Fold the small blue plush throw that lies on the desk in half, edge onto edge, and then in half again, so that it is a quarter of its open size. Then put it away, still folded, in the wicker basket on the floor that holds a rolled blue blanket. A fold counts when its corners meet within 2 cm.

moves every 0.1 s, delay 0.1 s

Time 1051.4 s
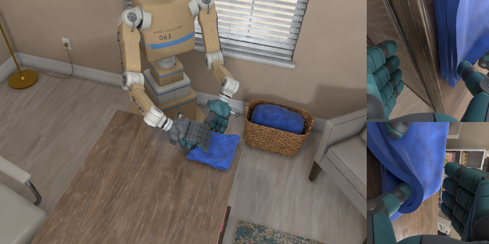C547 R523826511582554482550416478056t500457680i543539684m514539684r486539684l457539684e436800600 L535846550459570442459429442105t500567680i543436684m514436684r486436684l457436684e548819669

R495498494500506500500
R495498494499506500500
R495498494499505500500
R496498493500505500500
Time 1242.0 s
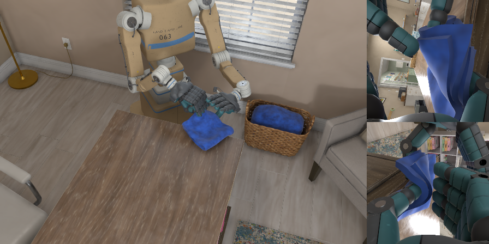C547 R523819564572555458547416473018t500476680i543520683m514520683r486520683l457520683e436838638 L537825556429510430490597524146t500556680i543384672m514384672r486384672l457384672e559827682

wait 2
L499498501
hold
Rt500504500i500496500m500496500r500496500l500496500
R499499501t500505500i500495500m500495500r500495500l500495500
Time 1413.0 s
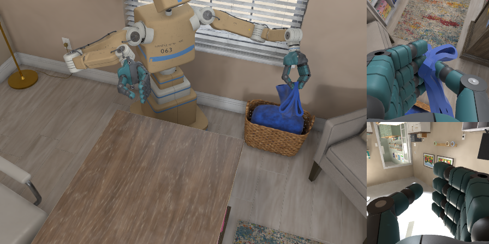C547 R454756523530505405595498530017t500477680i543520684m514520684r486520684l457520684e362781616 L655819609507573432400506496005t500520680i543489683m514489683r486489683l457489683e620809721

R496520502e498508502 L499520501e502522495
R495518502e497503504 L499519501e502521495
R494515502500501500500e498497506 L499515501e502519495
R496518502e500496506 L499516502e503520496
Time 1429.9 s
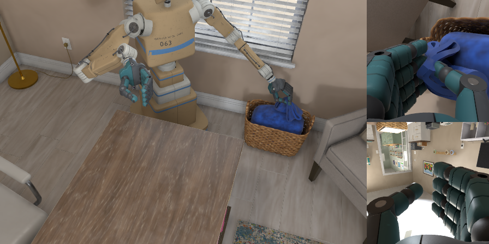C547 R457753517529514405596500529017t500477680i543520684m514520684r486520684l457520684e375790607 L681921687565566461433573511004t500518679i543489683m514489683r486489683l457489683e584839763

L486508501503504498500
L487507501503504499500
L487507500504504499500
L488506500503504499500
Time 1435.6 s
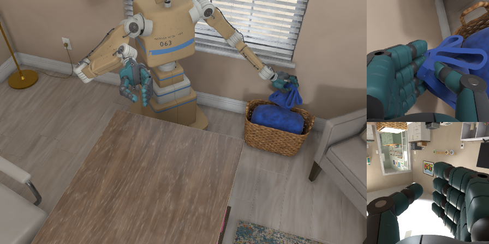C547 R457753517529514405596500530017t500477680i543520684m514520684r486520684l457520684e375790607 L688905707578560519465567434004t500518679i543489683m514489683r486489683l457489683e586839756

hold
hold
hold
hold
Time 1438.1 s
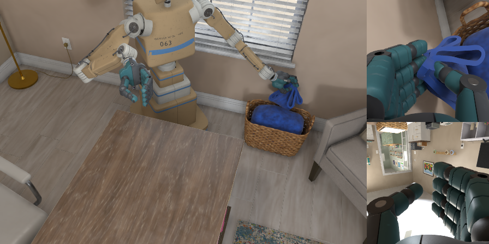C547 R457753517529514405596500530017t500477680i543520684m514520684r486520684l457520684e375790607 L688905707578560519465567434004t500518679i543489683m514489683r486489683l457489683e586839756

L504486496499502501500
L505483495500503500500
L505485496500503501500
L506484494500503501500
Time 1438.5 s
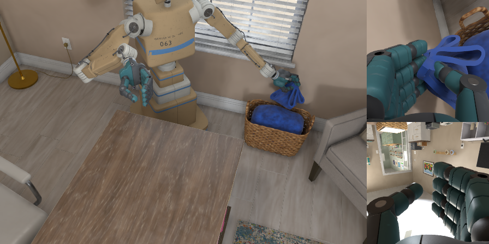C547 R457753517529513405596500530017t500477680i543520684m514520684r486520684l457520684e375790607 L690899705578561515462566435004t500518679i543489683m514489683r486489683l457489683e589836758

L506485493500503500500
L507486492499503500500
L507487492499504501500
L507489491499505501500
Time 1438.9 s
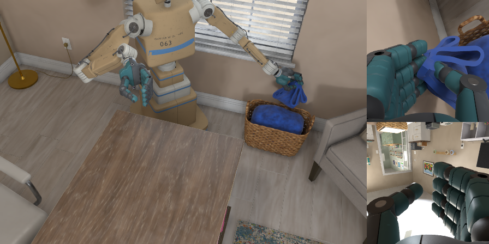C547 R457753517529514405596500530017t500477680i543520684m514520684r486520684l457520684e375790607 L693894701578562511457565437004t500518679i543489683m514489683r486489683l457489683e592833758

L508491491500505500500
L508492490500505500500
L508491490499505500500
L508491489499505500500
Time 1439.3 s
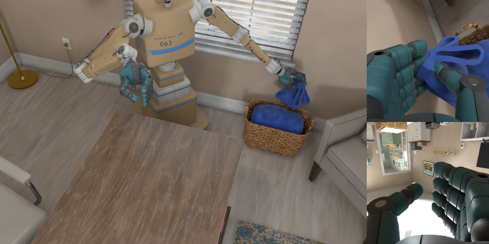C547 R457753517529514405596500530017t500477680i543520684m514520684r486520684l457520684e375790607 L697892697578562505452564440004t500518679i543489683m514489683r486489683l457489683e595831757

L508492489500506500500
L509494489499506501500
L509495490499505501500
L509497490500505500500
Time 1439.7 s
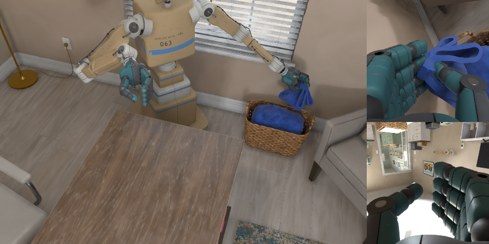C547 R457753517529514405596500530017t500477680i543520684m514520684r486520684l457520684e375790607 L701890692578563498447564444004t500518679i543489683m514489683r486489683l457489683e597829755

L510501491500505500500
L508505493499504501500
L506508495500503501500
L503511498500502500500
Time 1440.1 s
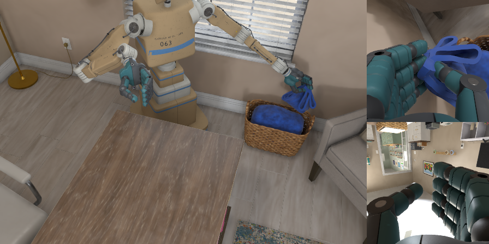C547 R457753517529514405596500530017t500477680i543520684m514520684r486520684l457520684e375790608 L705893688577564493443563448004t500518679i543489683m514489683r486489683l457489683e598830750

L500512499
L497512503500500500500
L495510503
L496506503
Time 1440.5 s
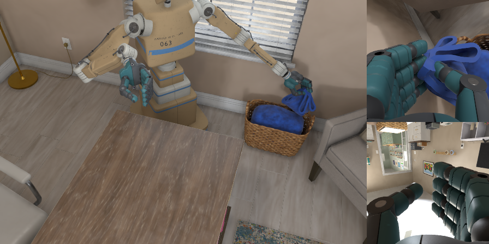C547 R457753517529514405596500530017t500477680i543520684m514520684r486520684l457520684e375790608 L705899688576564493442563448004t500518679i543489683m514489683r486489683l457489683e597832748

hold
hold
hold
hold
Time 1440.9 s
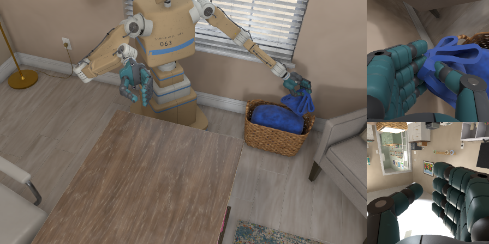C547 R457753517529514405596500529017t500477680i543520684m514520684r486520684l457520684e375790608 L705900689576564493442563448004t500518679i543489683m514489683r486489683l457489683e596832748

hold
L499496501
hold
hold
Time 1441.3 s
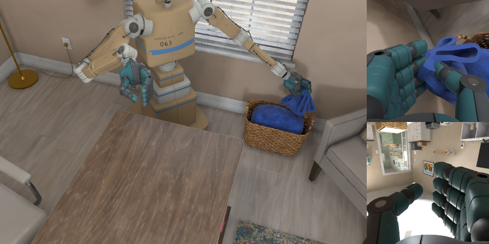C547 R457753517529514405596500530017t500477680i543520684m514520684r486520684l457520684e375790608 L705900689576564493442563448004t500518679i543489683m514489683r486489683l457489683e597832748

hold
hold
hold
hold
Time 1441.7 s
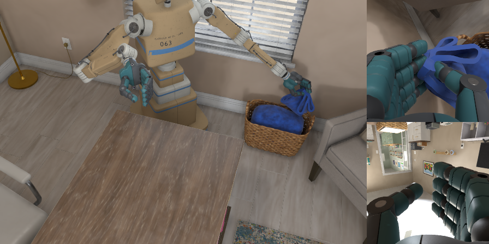C547 R457753517529514405596500530017t500477680i543520684m514520684r486520684l457520684e375790608 L705900689576564493442563448004t500518679i543489683m514489683r486489683l457489683e597832748

hold
hold
hold
hold
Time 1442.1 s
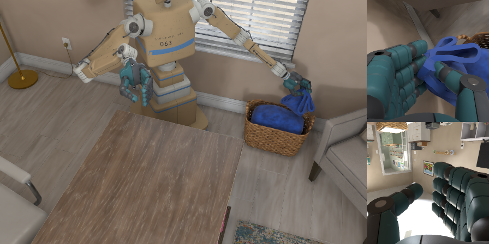C547 R457753517529514405596500530017t500477680i543520684m514520684r486520684l457520684e375790608 L705900689576564493442563448004t500518679i543489683m514489683r486489683l457489683e597832748

hold
hold
hold
hold
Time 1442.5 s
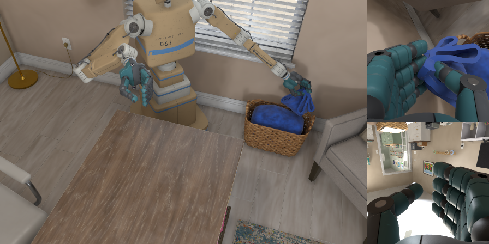C547 R457753517529514405596500530017t500477680i543520684m514520684r486520684l457520684e375790608 L705900689576564493442563448004t500518679i543489683m514489683r486489683l457489683e597832748

hold
hold
hold
hold
hold
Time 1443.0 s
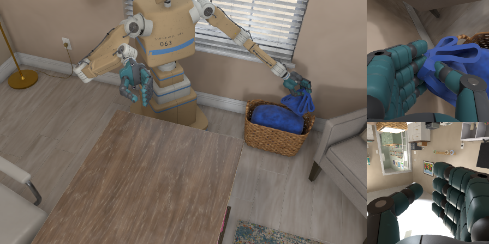C547 R457753517529514405596500530017t500477680i543520684m514520684r486520684l457520684e375790608 L705900689576564493442563448004t500518679i543489683m514489683r486489683l457489683e597832748

hold
hold
hold
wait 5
L496502502500499500500
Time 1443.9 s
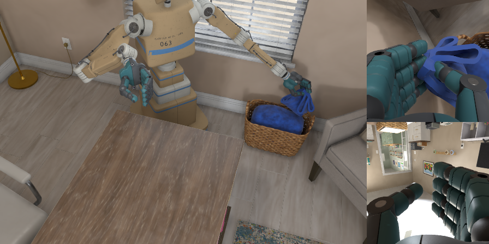C547 R457753517529514405596500530017t500477680i543520684m514520684r486520684l457520684e375790608 L705900689576564493442563448004t500518679i543489683m514489683r486489683l457489683e597832748

L494507505500498500500
L493508507500498500500
L493507507500498499500
L492506507500498499500
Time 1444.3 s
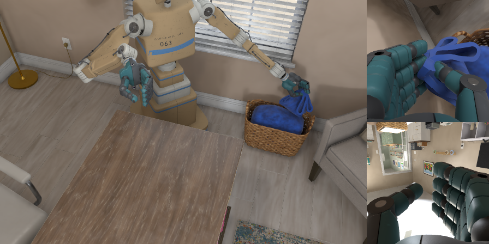C547 R457753517529514405596500530017t500477680i543520684m514520684r486520684l457520684e375790608 L703903691577564495444563446004t500518679i543489683m514489683r486489683l457489683e595834749

L491506507500497499500
L491504507501497499500
L491504508501497499500
L491504509500497499500
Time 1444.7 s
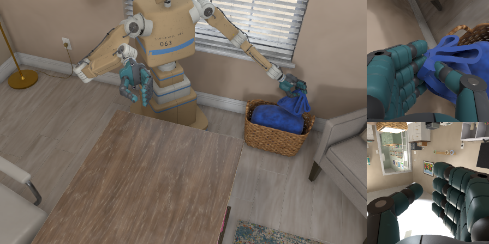C547 R457753517529514405596500529017t500477680i543520684m514520684r486520684l457520684e375790607 L699907694578563499447564444004t500518679i543489683m514489683r486489683l457489683e592836750

L491504508500497499500
L492504508501497499500
L492504509501497499500
L491503509500497499500
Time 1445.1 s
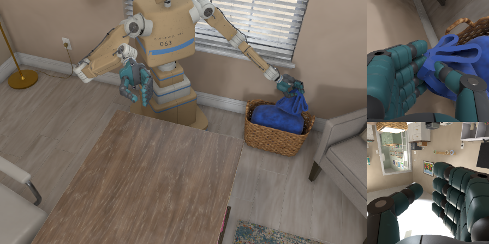C547 R457753517529514405596500529017t500477680i543520684m514520684r486520684l457520684e375790607 L696909698579562503451565442004t500518679i543489683m514489683r486489683l457489683e589838752

L490503509500496499500
L491503509501496499500
L492503508501497500500
L492503509501497500500
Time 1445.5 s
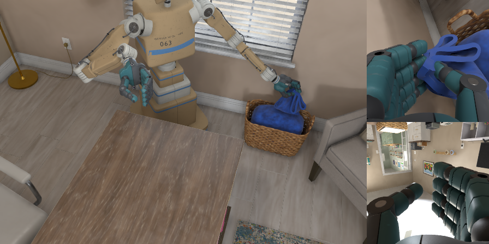C547 R457753517529514405596500529017t500477680i543520684m514520684r486520684l457520684e375790607 L692912702579561507454566440004t500518679i543489683m514489683r486489683l457489683e587840753

L491503509501496499500
L491503509501496499500
L491502509501496500500
L491502509500496500500
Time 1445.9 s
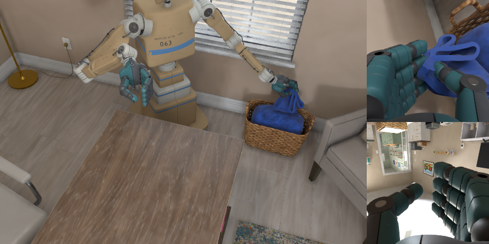C547 R457753517529514405596500529017t500477680i543520684m514520684r486520684l457520684e375790607 L688914706579561512458567439004t500518679i543489683m514489683r486489683l457489683e584841754

L491502509500496499500
L492503510501496499500
L492502508501497500500
L495500505501498500500
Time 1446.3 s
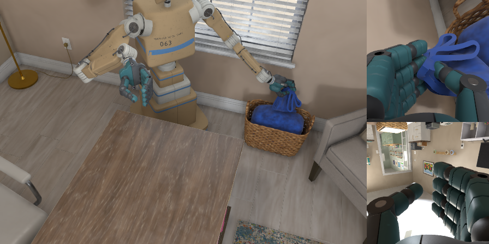C547 R457753517529514405596500529017t500477680i543520684m514520684r486520684l457520684e375790607 L685916710578560517461568437004t500518679i543489683m514489683r486489683l457489683e582843755

hold
hold
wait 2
L500499501
hold
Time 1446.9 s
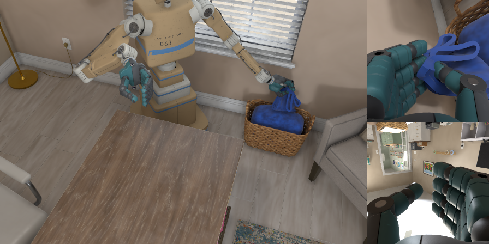C547 R457753517529514405596500530017t500477680i543520684m514520684r486520684l457520684e375790607 L685916710578560518462568437003t500518679i543489683m514489683r486489683l457489683e582843755

hold
hold
L499498500
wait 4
L504491498499500500500
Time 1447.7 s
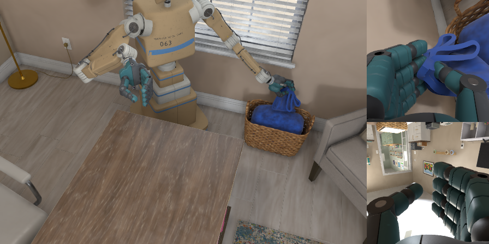C547 R457753517529514405596500530017t500477680i543520684m514520684r486520684l457520684e375790607 L685916710578560518462568437003t500518679i543489683m514489683r486489683l457489683e582843755

L508484495499501500500
L510481494500502501500
L509482495500502501500
L510481495500502501500
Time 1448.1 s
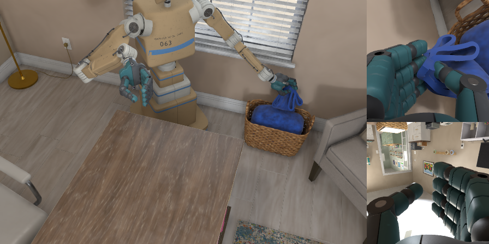C547 R457753517529513405596500530017t500477680i543520684m514520684r486520684l457520684e375790607 L689909708578561515460567438004t500518679i543489683m514489683r486489683l457489683e586840756

L510482494500502501500
L511482493500503500500
L511483493500504500500
L512484493500505501500
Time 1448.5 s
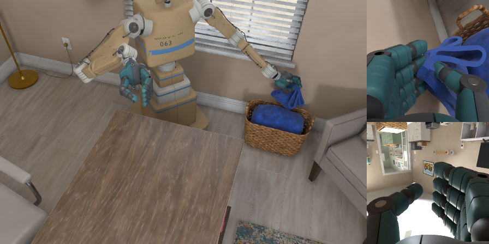C547 R457753517529514405596500530017t500477680i543520684m514520684r486520684l457520684e375790607 L694903705578561512456567440003t500518679i543489683m514489683r486489683l457489683e590836756

L512485492500506502500
L512485492500506501500
L512485492500506501500
L513485492500506501500
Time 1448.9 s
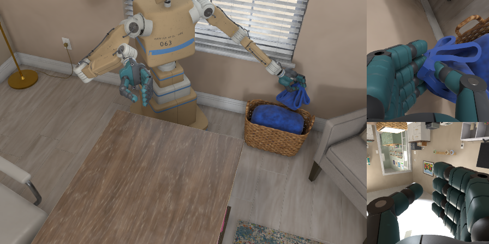C547 R457753517529514405596500530017t500477680i543520684m514520684r486520684l457520684e375790607 L700897701577563505449566445003t500518679i543489683m514489683r486489683l457489683e594832756

L513485492500506501500
L513486492500507501500
L513486492500508502500
L515486493501509502500
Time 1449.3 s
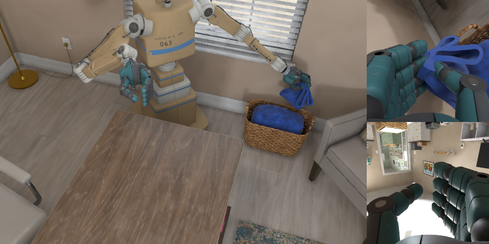C547 R457753517529514405596500530017t500477680i543520684m514520684r486520684l457520684e375790607 L706893697576565497442565451003t500518679i543489683m514489683r486489683l457489683e599827756

L515487495501509502500
L516488496501510502500
L516488496500511502500
L516490498500511502500
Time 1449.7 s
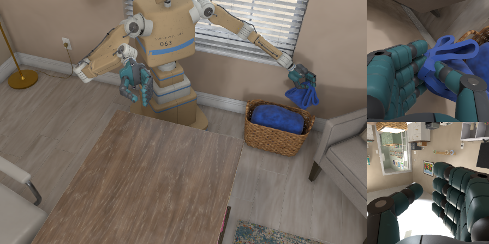C547 R457753517529514405596500530017t500477680i543520684m514520684r486520684l457520684e375790608 L713889694572568487434564461003t500519679i543489683m514489683r486489683l457489683e603822754

L514491499501512501500
L512492500501512501500
L509494502501512501500
L507496504502512501500
